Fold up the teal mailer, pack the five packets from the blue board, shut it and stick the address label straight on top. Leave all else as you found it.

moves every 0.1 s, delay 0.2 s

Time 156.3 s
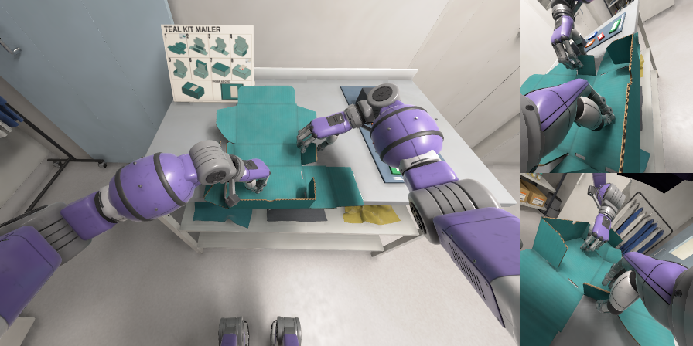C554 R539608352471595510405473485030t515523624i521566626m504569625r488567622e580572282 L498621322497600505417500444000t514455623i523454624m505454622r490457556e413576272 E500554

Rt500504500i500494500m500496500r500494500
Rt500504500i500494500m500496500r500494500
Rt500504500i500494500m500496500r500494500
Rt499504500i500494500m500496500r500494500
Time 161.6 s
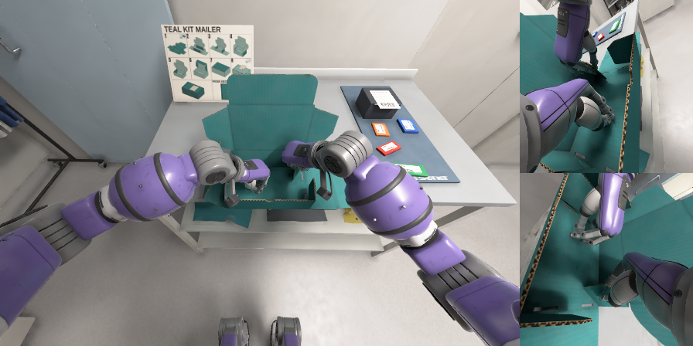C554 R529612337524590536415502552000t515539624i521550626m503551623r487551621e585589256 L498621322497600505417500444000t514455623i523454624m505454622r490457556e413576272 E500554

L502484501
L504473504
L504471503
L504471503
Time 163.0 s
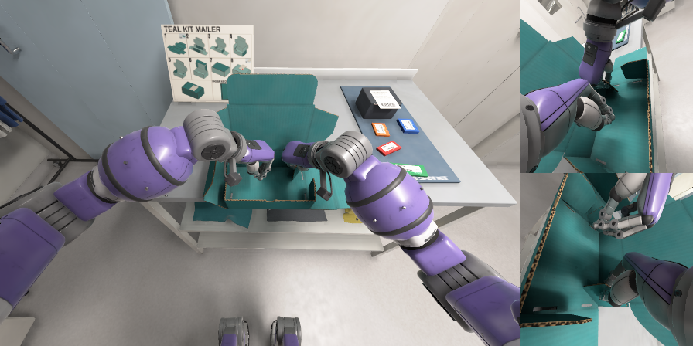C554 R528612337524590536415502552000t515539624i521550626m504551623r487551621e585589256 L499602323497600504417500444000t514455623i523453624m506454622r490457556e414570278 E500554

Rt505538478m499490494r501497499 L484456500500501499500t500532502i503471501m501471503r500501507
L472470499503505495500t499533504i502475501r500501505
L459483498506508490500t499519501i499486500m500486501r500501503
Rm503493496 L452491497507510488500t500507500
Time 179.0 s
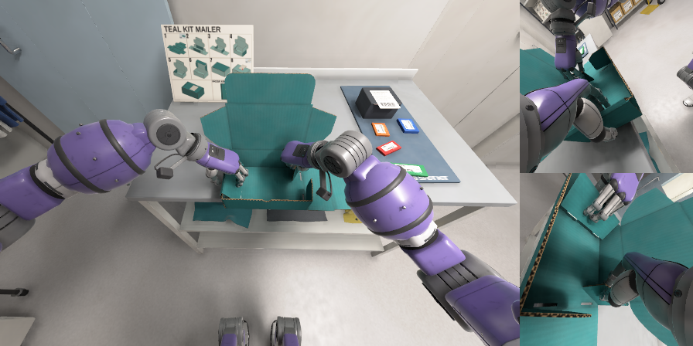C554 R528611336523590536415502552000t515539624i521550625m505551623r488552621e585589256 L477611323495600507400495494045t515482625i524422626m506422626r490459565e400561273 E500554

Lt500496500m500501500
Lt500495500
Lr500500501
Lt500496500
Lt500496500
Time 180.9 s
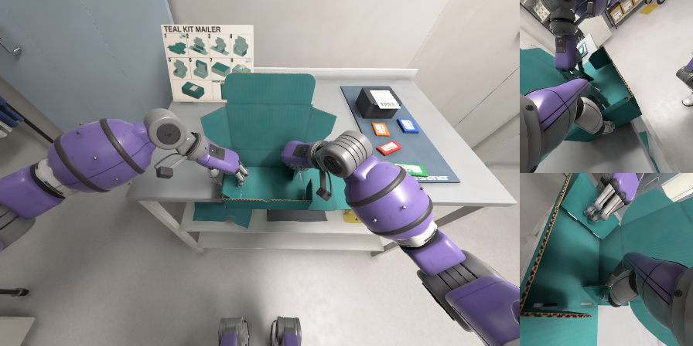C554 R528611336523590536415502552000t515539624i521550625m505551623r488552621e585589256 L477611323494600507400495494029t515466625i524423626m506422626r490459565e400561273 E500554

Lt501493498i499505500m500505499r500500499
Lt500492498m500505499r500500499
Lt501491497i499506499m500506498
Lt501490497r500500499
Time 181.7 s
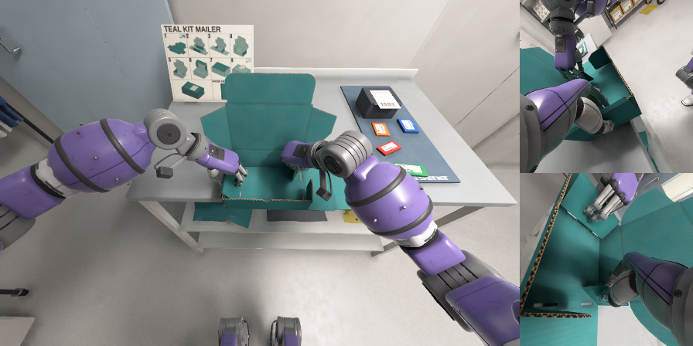C554 R528611336523590536415502552000t515539624i521550625m505551623r488552621e585589256 L477612323494600507400495494024t515464624i524425625m506424625r490459562e400561272 E500554

Rt506536481i497475487 Lt502486495
Lt502485494i499509498m500509497r500500499
hold
Lt502483494i499510498m499510497
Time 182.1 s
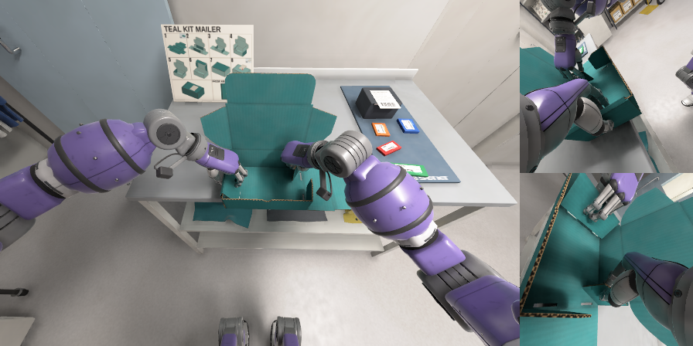C554 R528611336523590536415502552000t516539624i521550625m505551623r488552621e585589256 L477612323494600507400495494023t515463623i523426625m506425625r490459561e400561272 E500554

hold
Lt502481493i499510498m499511497r500500499
Lt502481492i498507500m498508500
Li498508501m498508502
Li499508501
Lm499510500
hold
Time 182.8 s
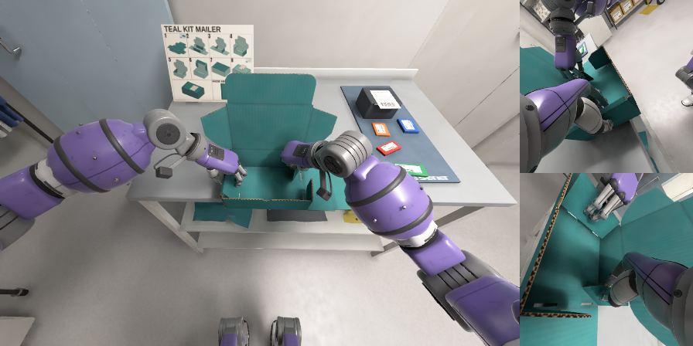C554 R528611336524590536415502552000t516539624i521550625m505551623r488552621e585589256 L477612323495600507400495494022t514462623i522426627m504425628r490459559e400561272 E500554

hold
Li499508499
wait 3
Lt501500500i500487500m500488500
Lt501500500i500483500m500486500
Lt500499500i500482499m500486500
Lt500499500i501492499m501488499
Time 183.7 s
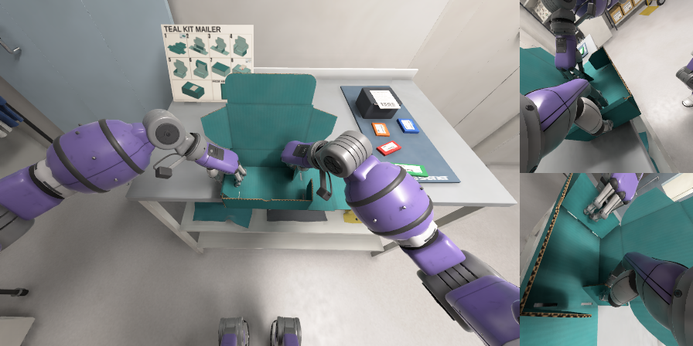C554 R528611336524590536415502552000t516539624i521550625m505551623r488551621e585589256 L476612323495600507400495494028t514463623i522420628m504420628r490459559e400561272 E500554

Li500503500m501496500
Li500508501m500505501
hold
hold
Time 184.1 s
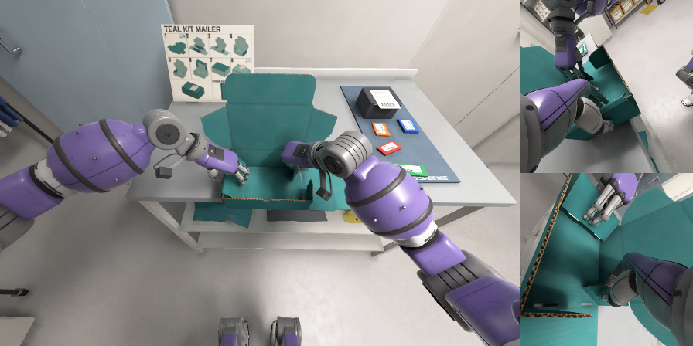C554 R528611336524590536415502552000t516539624i521550625m505551623r488551621e585589256 L476612323494600507400495493041t514464624i522409627m505407628r490459559e400561272 E500554

hold
hold
L500503500
L500506500
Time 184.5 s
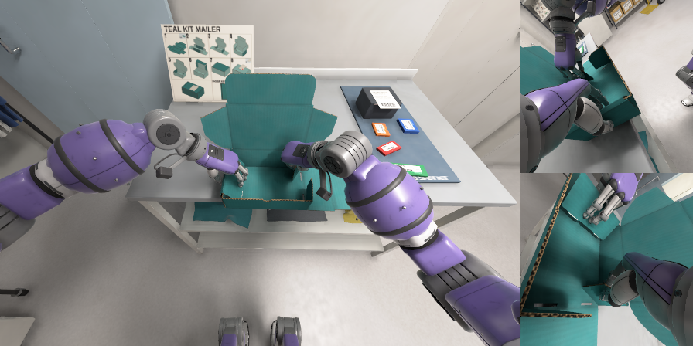C554 R528611336524590536415502552000t516539624i521550625m505551623r488551621e585589256 L476612323494600507400495493035t514464624i522414628m504412629r490459559e400561272 E500554

L500507501
L500508501i500504499m500502500
L499509500i500505499
L499510500i500506499
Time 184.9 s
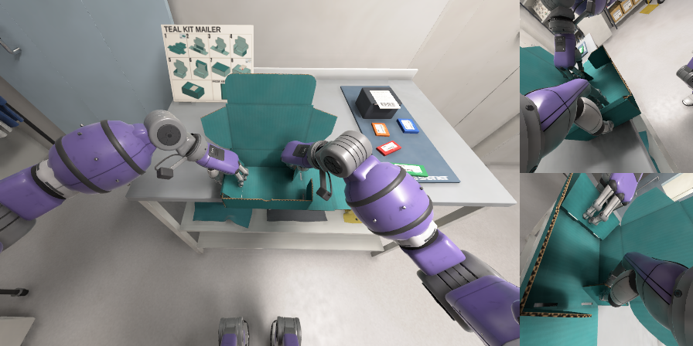C554 R528611336524590536415502552000t516539624i521550625m505551623r488551621e585589256 L477612323495600508400495494035t514465624i522416627m504414629r490458557e400562272 E500554

L498511500
Rm500491495 L498512500i500503500
L498513500i500501501
R502504502
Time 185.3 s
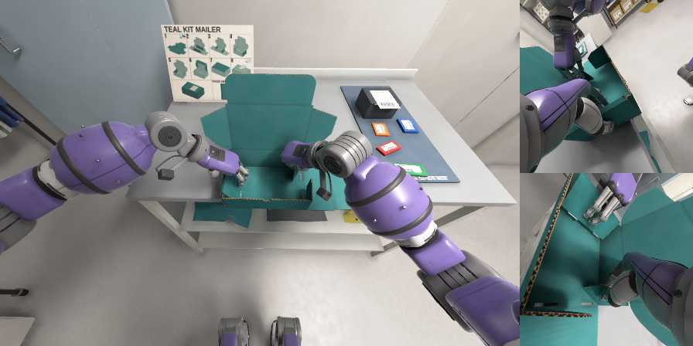C554 R528611336523590536415502552000t516539624i521550625m505551623r488552621e585589256 L477613323495599509400495494033t514465624i522420627m504415629r490458556e400562272 E500554

hold
Rm499490494
hold
Rm500491495
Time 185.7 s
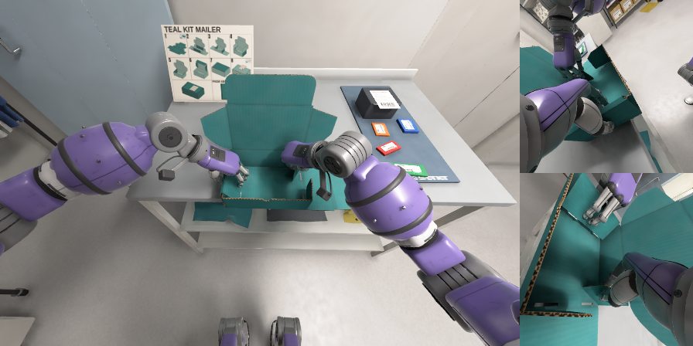C554 R528612336523590536415502552000t515538624i521550625m503551623r488551621e585589256 L477613323495599509400495494034t514466624i522420628m504415629r490458555e400562272 E500554

Rm502496498
L497513500497500500500
Rm502494497
Rm501492496
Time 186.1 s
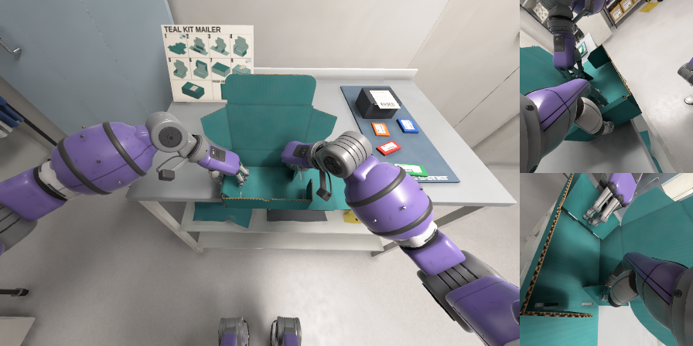C554 R528612336523590536415502552000t515539624i521550625m504551623r488552621e585589256 L477613323495599509400496494034t514466624i522420628m504415629r490458555e400562272 E500554

L497512499
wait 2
Lt501503500i501485498m502511497r500502511
hold
Lm502506497
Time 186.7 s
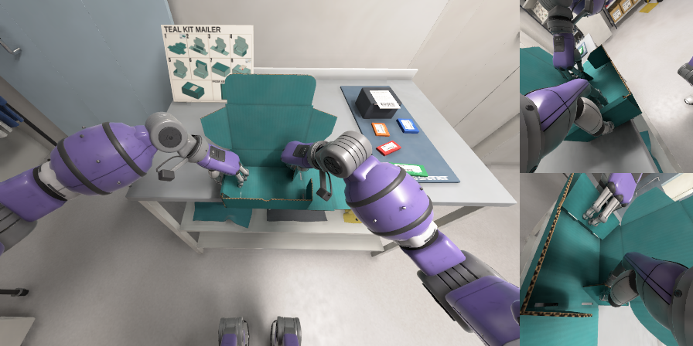C554 R528612336523590536415502552000t515539624i521550625m503551623r488552621e585589256 L477613323495599509400495494035t514467624i523417627m505417628r490458556e400562272 E500554

Lt501493499i500500499m500505498r500500508
Lt501493498i500503500r500500506
hold
Lt501494498m500505499
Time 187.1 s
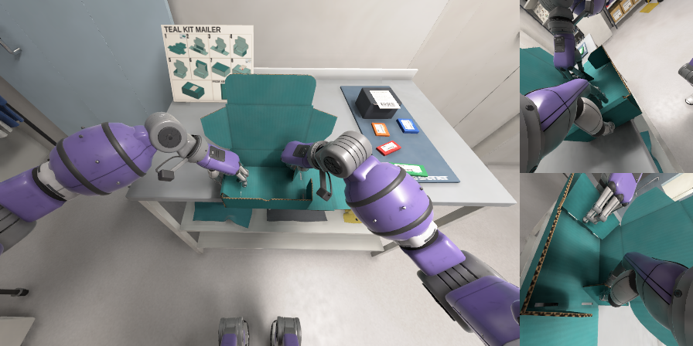C554 R528612336523590536415502552000t515539624i521550625m503551623r488552621e585589256 L477613323495599510400496494036t515466624i523408626m506422626r490460558e400562272 E500554

Lt501493498i500502501r500500505
Lt501492498m500506499
Lt501491497i500502500
Lt501490497i500502500m500506498r500500505
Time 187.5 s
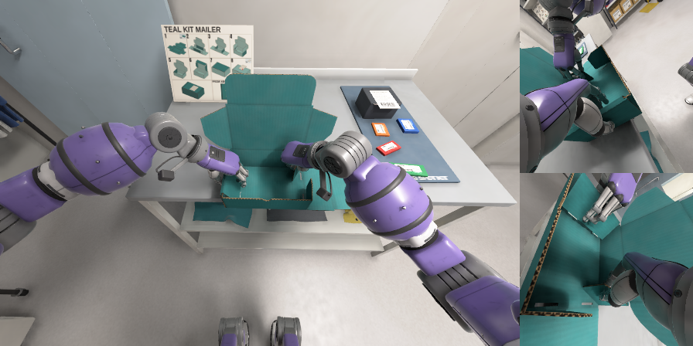C554 R528612336523590536415502552000t515539624i521550625m503551623r488552621e585589256 L477613323495599510400496494034t515466624i523410626m506423625r490459557e400562272 E500554

Lt501489496i500502500m500506498r500500504
Lt501488496i500502500m500507498
Lt501487496i500502500
Rt503528487i498481491m501494497r500496498 Lt502486495i500502500m500507498
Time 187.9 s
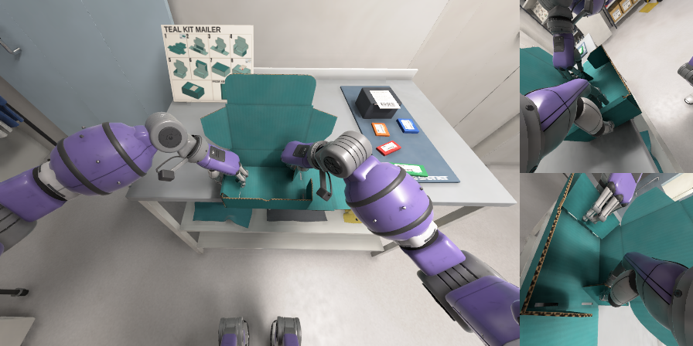C554 R528611336523590536415502552000t515539624i521550625m503551623r488552621e585589256 L477613323495599510400495494031t515465623i523412626m506425625r490458556e400562272 E500554

R503504501t501510497i499494498m500498499r500499499 Lt502485495i500502500r500501504
R505504501t500499500i500501500m500501500r500501500 Lt502483494i500503500m500508498
R505504501m500501500 Lt502482494i500503500
R505504501t501499500i500502501m500502500r500501500 Lt502481493i500503500m499509498
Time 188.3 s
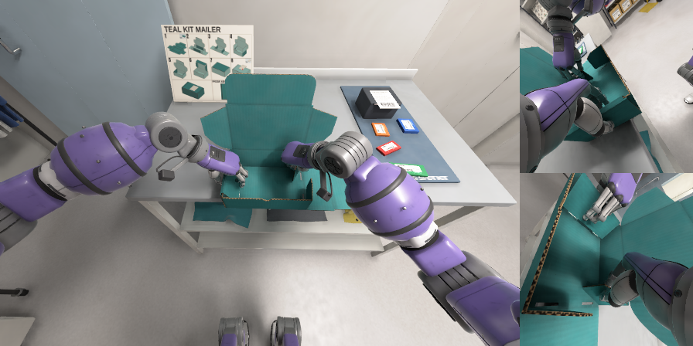C554 R528612336523590536415502552000t515537625i521550625m503552624r488553621e585589256 L477613323495599509400495495029t515465623i523415626m507426624r490457556e400562272 E500554

R503503501t501500499i500505501m500503500r500502500 Lt502480493i500503500m499509498r500501503
Rt501497499i501511501m500506500r500505500 Lt503479492i500503500m499510498
Rt501491499i500516500m500512501r500508499 L498512500497499500500t503478491m500510497
Rt501488499i500516500m500511501r500515500 Lt503477491i500502500
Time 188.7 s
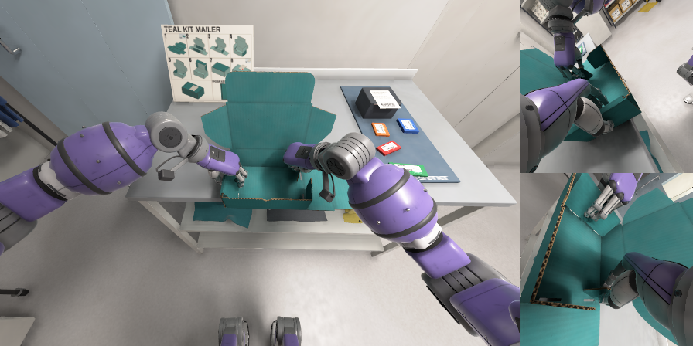C554 R530612336524590535415502552009t515533624i521556626m503557624r488558622e586589255 L477613323494599509400495495026t515464623i523419626m506428624r490457556e400562272 E500554

Rt500492500i500509499m500508501r500509500 Lt503476490i500502500m500510497
Rt500498501 Li500502500r500501503
Lt503474489i500502500m499511497
R499499501 Lt503474488i499502500
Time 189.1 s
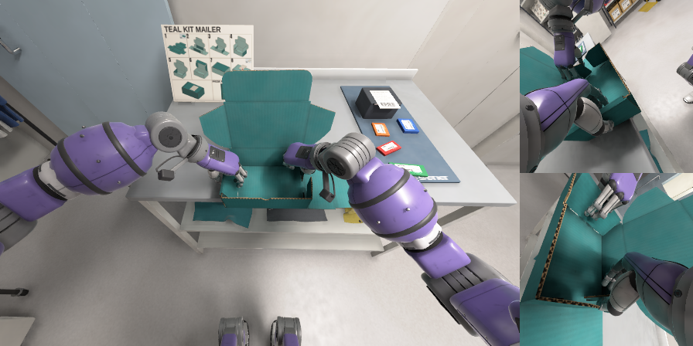C554 R530612336524590535415502552029t515523624i521568625m503567625r488569622e586589255 L477613323494599509400494495024t515464623i523421626m506428624r490457556e400562272 E500554

R498492498t500501500 Lt504473487i499502499m499512496r500501502
R496484495 Lt504472487i500502500
R494480493 Lt504471486i500502500m500512496
R494480493 L500511499t504470486i500502500m500513496
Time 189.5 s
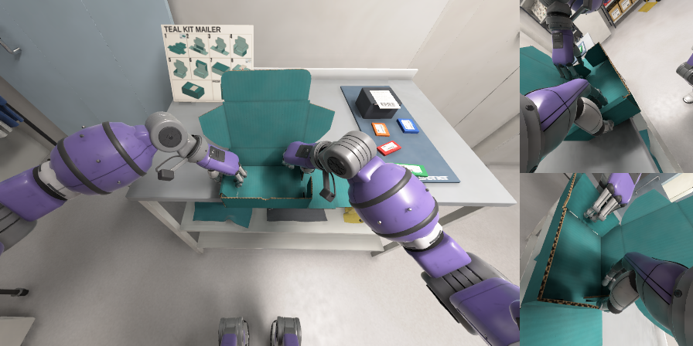C554 R529609334524590535415502552028t515524625i521568625m503567625r488568622e586588256 L476613323494599509400494495022t515463623i522423626m506429624r489457555e400562272 E500554

R494480493 Lt504469485i500502500
R495481494 Lt504469484i500502500m499514495r500500502
R497489496 Lt505468483i500502500
Rt500502500 Lt505467483i500502500m499515495r500500501
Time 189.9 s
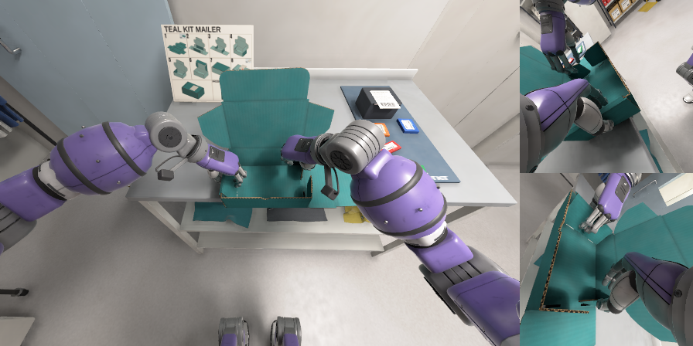C554 R527600331524590535415502552028t515524625i521568625m503567625r488568622e585587259 L476613323494599509400494495021t515463623i523426626m506429624r489457555e400562272 E500554

R500500501 Lt505466482i500502500
Lt505467481i500503499m500516494
Lt505466481
R500501501500501501500t500497500i500503501m501504501r500503500
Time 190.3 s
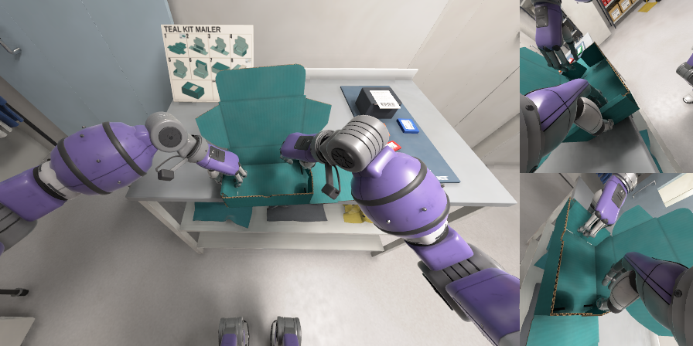C554 R526599330524590535415502552026t515526625i521568625m503567625r488568622e585587259 L476613323494599509400494495018t515461623i522427626m505429624r489456555e400562272 E500554

R501500500500507503500t500491500i500509501m501509501r500508500
R501499498500512506500t500486500i500514500m500514500r500513500
R501498497500515508500t500483500i500516500m500517500r500514500e489511488
R502498497500516508500t500482500i500517500m500518500r500517500
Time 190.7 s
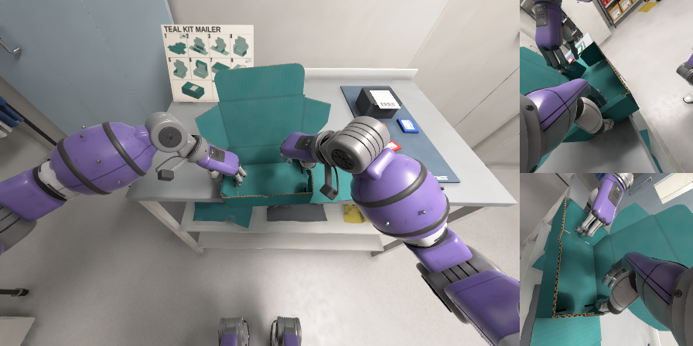C554 R526598330523592533420498560042t515518625i521576626m504576626r488576622e584589258 L476614323494599509400494495018t516461623i523427625m506429624r489456555e400562272 E500554

R502498497500516507500t500482500i500517500m500518500r500518500
R503498497500516507500t500485500i500512500m500514500r500516500 Lr500500501
R502498497501516508500i500508499
R502498497501517508500
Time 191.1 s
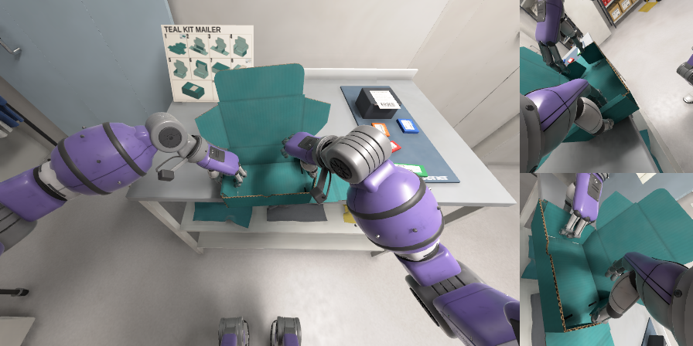C554 R527597328519594529437490577086t515496625i521597626m504598626r488598622e579593253 L476614323494599509400495495018t516461623i523427625m506429624r489456555e400562272 E500554

R502497497500517507500
R502498497500516507500
R502498497500515507500
R502498497500515507500
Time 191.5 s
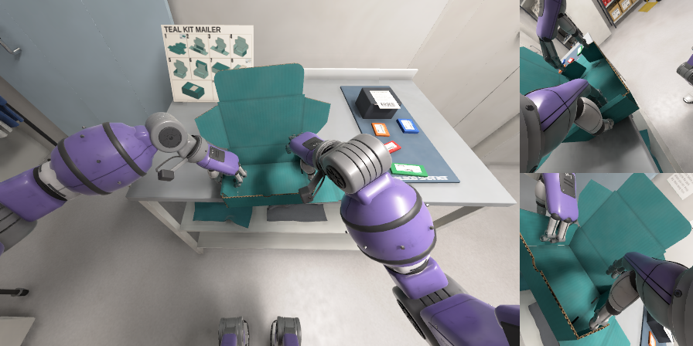C554 R528596326515596525459483590093t515493625i521601625m504601626r488602622e573597249 L476614323494599509400495495018t516461623i523427625m506429624r489456555e400562272 E500554

R502498498500516507500
R502498497500516507500
R502498497501516508500
R502498497501516507500
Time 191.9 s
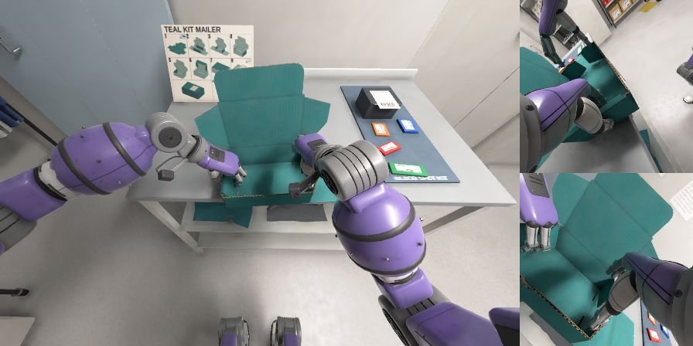C554 R529595324508597522486479597093t515493624i521601625m504601626r488602622e567600246 L476614323494599509400495495018t516461623i523427625m506429624r489456555e400562272 E500554

R502498497500516507500e491503498
R502498497500515507500e499500502
R502499499500509504500
hold
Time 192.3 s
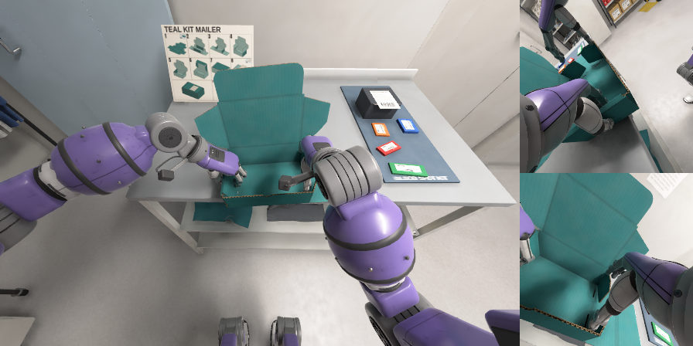C554 R530594322503598522508478597093t515493624i521601625m504601626r488602622e563601244 L476614323494599509400495495018t516461623i523427625m506429624r489456555e400562272 E500554

hold
hold
Rt501487496i500508498m500512499r499511498
Rt501479491
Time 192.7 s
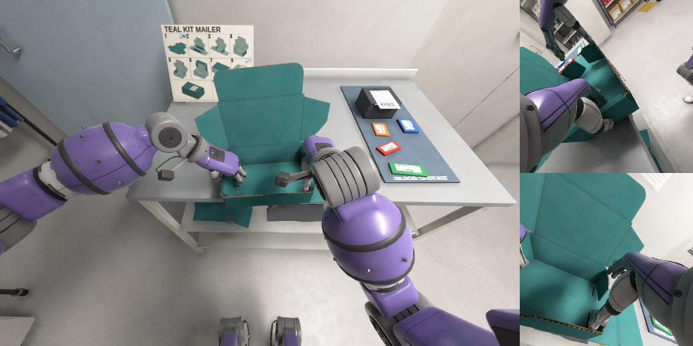C554 R530594322503598522511478597094t515492624i521601625m504601626r488602622e563601245 L476614323494599509400495495018t516461623i523427625m506429624r489456555e400562272 E500554

Rt502478490i500508497m500511498r499510498
Ri500506498
hold
Rm500501500
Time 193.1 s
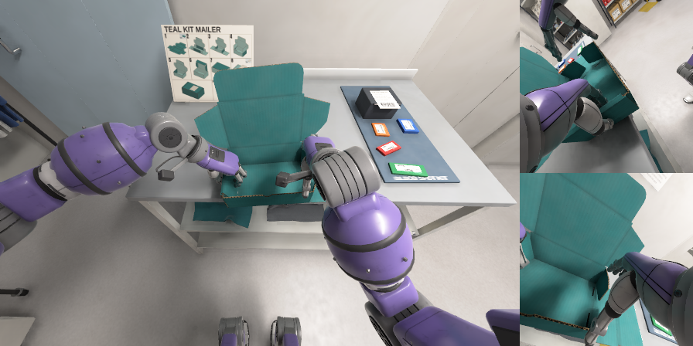C554 R530594322503598522511478597096t517470615i521610622m504614624r487614620e563601245 L476614323494599509400495494018t516461623i523427625m505429624r489456555e400562272 E500554

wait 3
L501509499t502482493i500501500m500508498
L502507499497498500500t500501500i500501500m500501500r500500501
L504505499497497500500i500499500m500499500r500500501
L504503500t500501500i500498500m500498500r500500501
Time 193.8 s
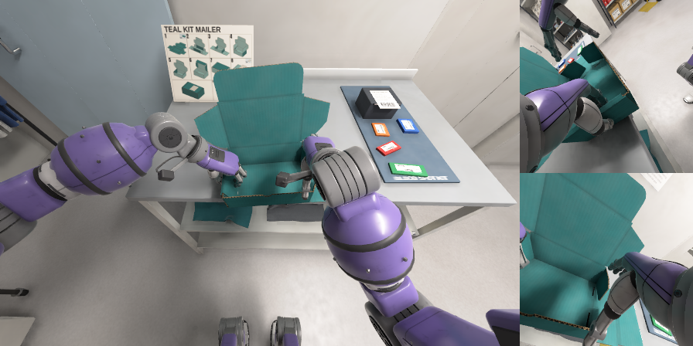C554 R530594322503598522511478597096t517469614i521613621m504615624r487614620e563601245 L477614323494599509400494494019t516462623i523427626m505429624r489456555e400562272 E500554

L503501500498498500500t500500499i500497500m500498500r500500501
L502500500499497499500t501500499i500497500m500497500r500500501
L502498500t501508500i500496500m500495500r500501502
L503497500499498500500t500513501i501497500m501494501r500502505
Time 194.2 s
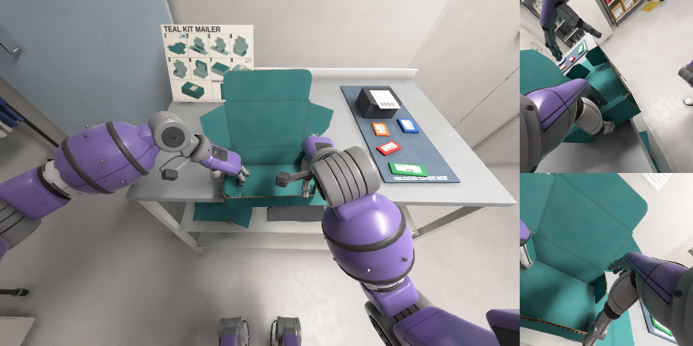C554 R530594322503598522511478597096t517469614i521613621m504615624r487614620e563601244 L478613323493600507401494491026t515466624i523424626m505426624r489456555e401562273 E500554

Lt500514501m501495501r501504508
Lt500507501i501499500m501496501
Lt500502500m500499500r500501505
L500501500m500502500
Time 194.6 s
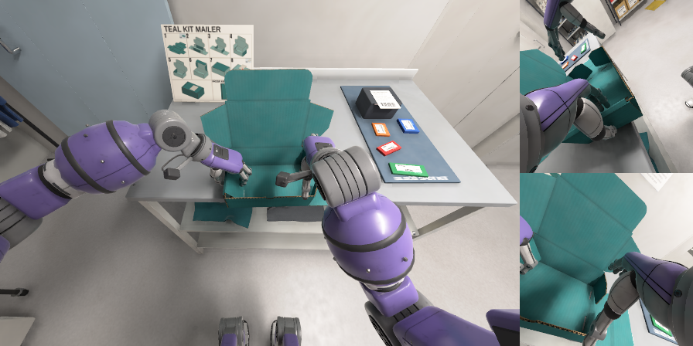C554 R530594322503598522511478597096t517469614i521613621m504615624r487614620e563601244 L479612323494600506401494489044t515479624i523421626m506419625r490460562e401562273 E500554

Lm500505500r500500503
Lm500505500r500500503
Li500501500r500500504
Lm500504500
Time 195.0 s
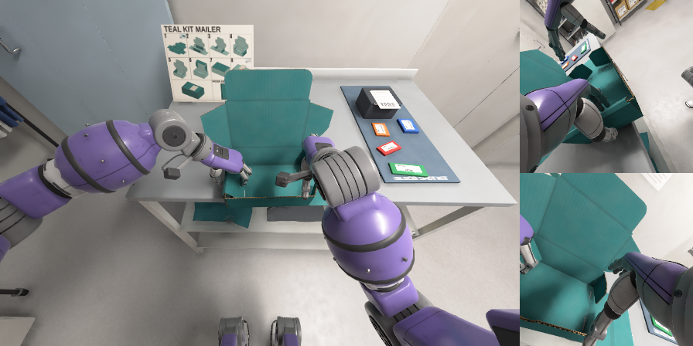C554 R530594322503598522511478597096t517469614i521613621m504615624r487614620e563601244 L479612323494600507401494489044t515480624i524420626m506421626r490460564e401562273 E500554

Li500502500m500504500
Li500503500m500504500r500499503
Li500504500m500504499
R500502501 Li500504500
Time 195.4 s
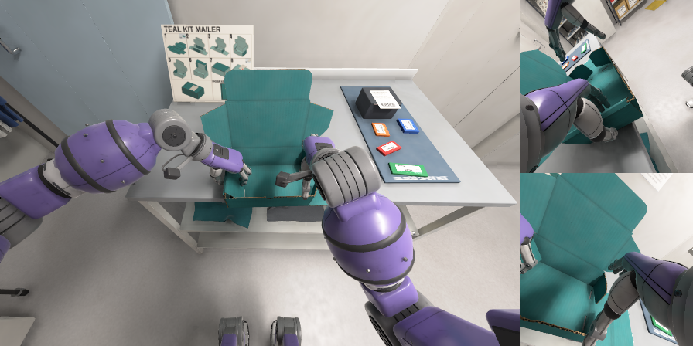C554 R530594322503598522511478597096t517469614i521613621m504615624r487614620e563601244 L479612323494600507401495489042t515480624i524422626m506423626r490460566e401562273 E500554

R504511504500498500500
R508519507500495500500 Li500502500r500500499
R508519507 Lt500496500i500503500m500503500r500500498
R505517505500498500500 Lt500493499i500504499r500500497
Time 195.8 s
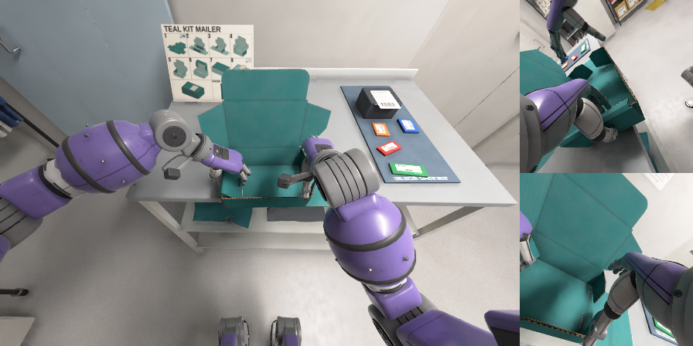C554 R531598324502598521508478597096t517469614i521613621m504615624r487614620e566601242 L479612323494600506401494489039t515480624i524425626m506425625r490459568e402562273 E500554

R502514502 Lr500500497
R501513500 Lt501491498i499504499m500504499r500500497
R500509500 Lt500493499r500500497
R500508500 Lt500496500r500500497
